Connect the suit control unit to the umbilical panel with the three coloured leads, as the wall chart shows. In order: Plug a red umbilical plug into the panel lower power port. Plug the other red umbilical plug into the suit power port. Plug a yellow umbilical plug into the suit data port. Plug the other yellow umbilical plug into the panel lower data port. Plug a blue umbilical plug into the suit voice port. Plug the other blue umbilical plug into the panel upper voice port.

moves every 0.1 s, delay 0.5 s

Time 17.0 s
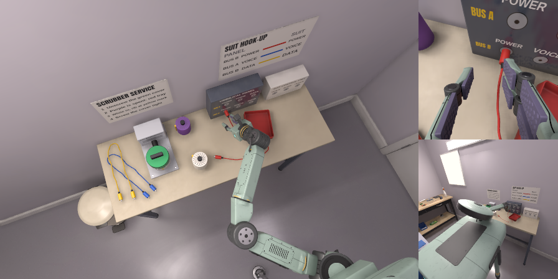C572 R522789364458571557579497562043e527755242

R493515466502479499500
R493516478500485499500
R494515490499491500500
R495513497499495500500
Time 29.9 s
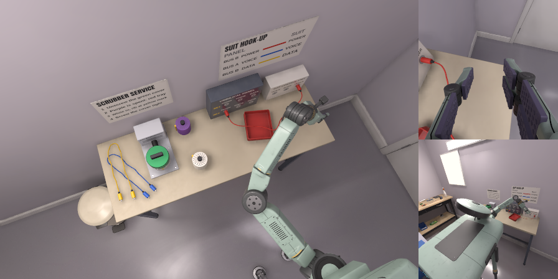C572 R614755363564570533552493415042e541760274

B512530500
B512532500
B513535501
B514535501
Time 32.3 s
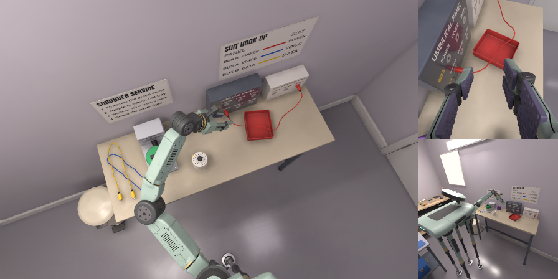C572 R511755355564570533552493415042e438760266

B516543501
B517543501
B516541500
B516540500
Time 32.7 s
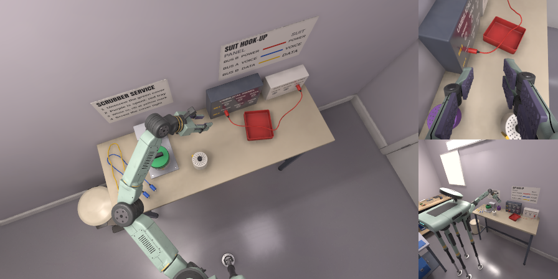C572 R490755353564570533552493415042e417760264

B515539500
B514538500
B513535500
B513533500
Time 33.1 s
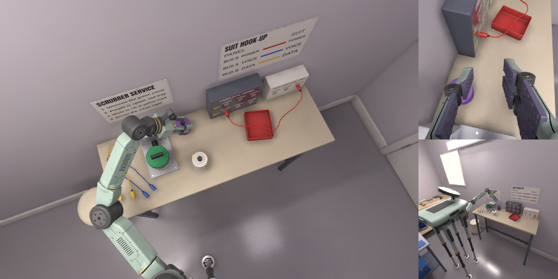C572 R469755351564570533552493415042e397760262

B512531500
B512530500
B511528500
B510526500
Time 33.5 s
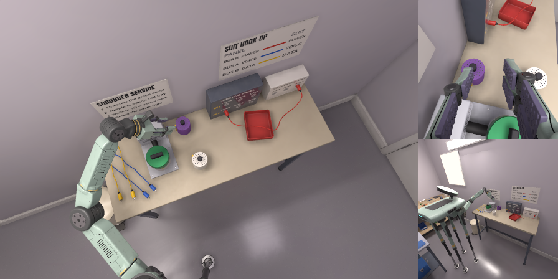C572 R451755350564570533552493415042e379760260

B509524500
B509522500
B508520500
B507518500
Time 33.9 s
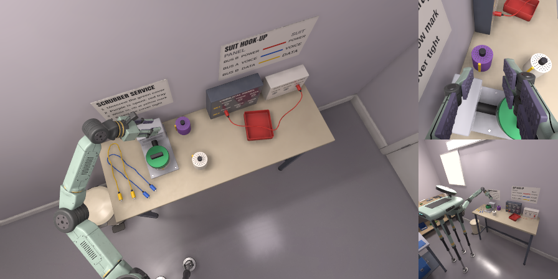C572 R437755349564570533552493415042e364760259

B506515500
B505513500
B504510500
B503508500
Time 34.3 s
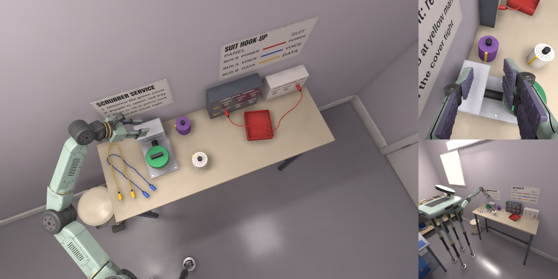C572 R426755348564570533552493415042e353760258

B502505501
hold
hold
hold
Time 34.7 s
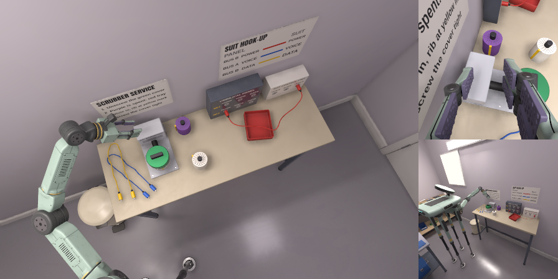C572 R419755347564570533552493415042e346760258

hold
hold
R501501495500503500500
R501502489500508501500
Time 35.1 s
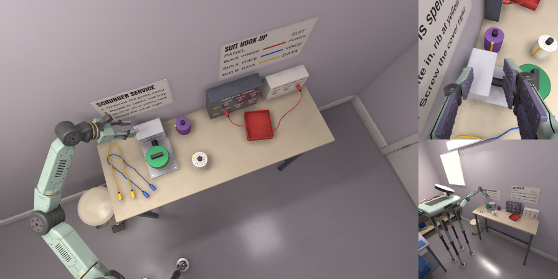C572 R416755347564570533552493415042e343760257

R501503480499514501500
R502504472498519502500
R502505464499525503500
R502505459499528503500
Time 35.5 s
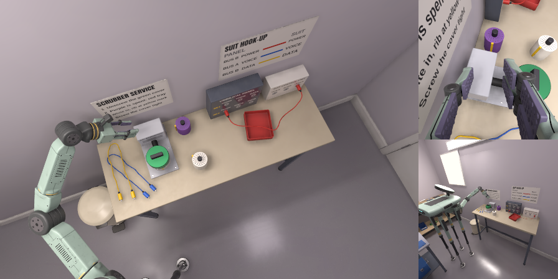C572 R416755347563570533552493415042e343760257

R502506457499530504500
R502507456499530504500
R502506455500531504500e501493500
R501507457500531504500e498481494
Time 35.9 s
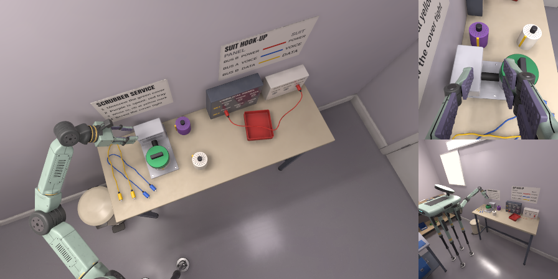C572 R416756339567571520536493407042e343762258

R499510460499530503500e498477493
R496515464499530502500e498479492
R492522471498530500500e500483495
R488530477496530500500e502487497
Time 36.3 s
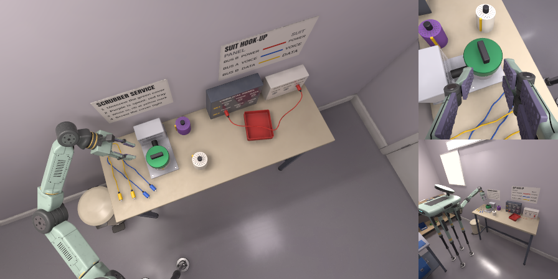C572 R417759321566575492495494400042e344765259

R483538484494530499500e506492503
R482541489494529499500e510490506
R483542490494526500500e512484505
R487540490495522501500e512483504
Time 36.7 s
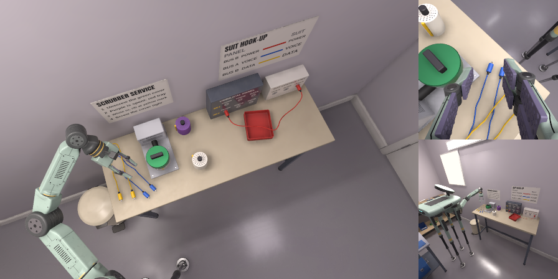C572 R416763304553577466453493412042e342757256

R492535490497517500500e508493505
R497529492499513500500e503504504
R500521493500508501500
R502513495500504501500
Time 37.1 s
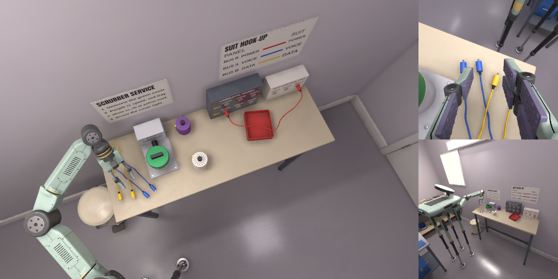C572 R410778296534573441420489441042e344753256

R501505498
R500502500
hold
hold
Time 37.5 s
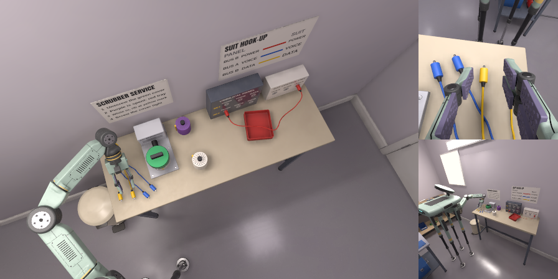C572 R406793292517570430408487464042e348750258

hold
hold
hold
R501504499500500500490
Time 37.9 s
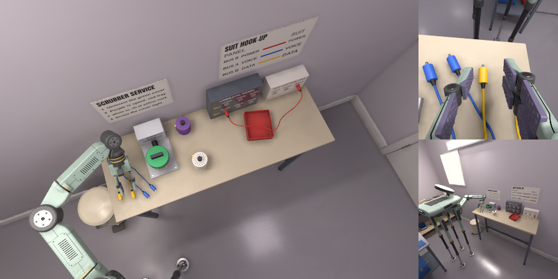C572 R406797291514570430406486468042e348752259

R502509498500499500500
R503515497
R503519497500498500500
R502519498
R501516499e498506500
R501512500e500502500
R501507500
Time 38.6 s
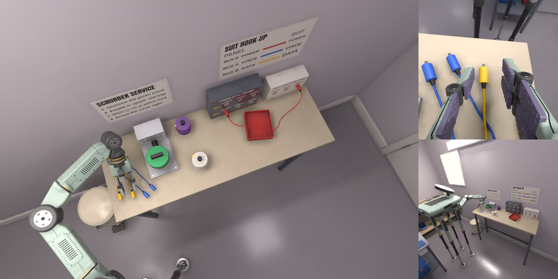C572 R407799291514570430407486467036e347752259

R500503500
hold
hold
R500500500500500500468
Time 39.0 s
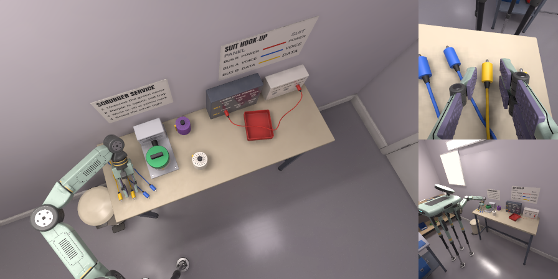C572 R407806290515570430407486465032e346756259

hold
hold
hold
hold
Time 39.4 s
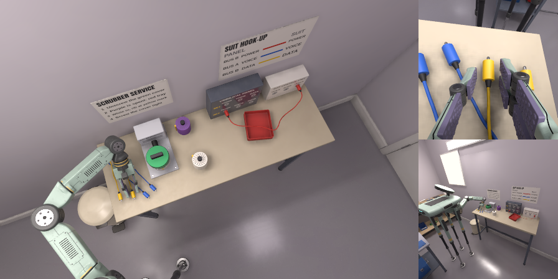C572 R408808290515570430407486465032e346757259

hold
hold
hold
hold
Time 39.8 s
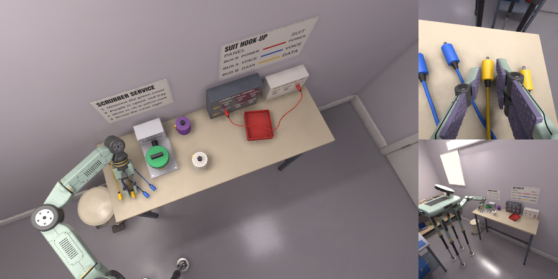C572 R407808290515570430407485465018e346757259

hold
R501496500500499500500
R500490500500497499500
R499478501500494499500
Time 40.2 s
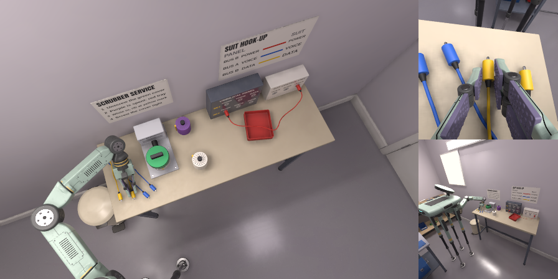C572 R407808290515570430407486465017e346756259

R497467503500489499500
R494456505500483499500e490478482
R492446507500478497500e488472475
R490440509501474497500e487471471
R488436511501471496500e484480469
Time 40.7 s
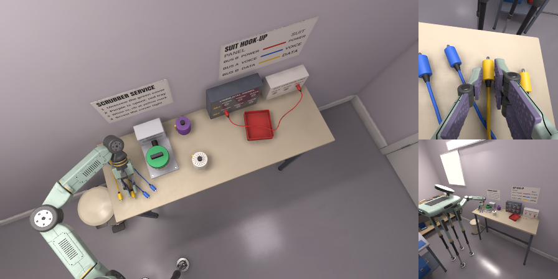C572 R408805290518570431408486463017e346756258

R487436512501471496500e484487470
R487437512501470496500e485492473
R487437512502470497500e486497476
R487436512503470497500e488498478
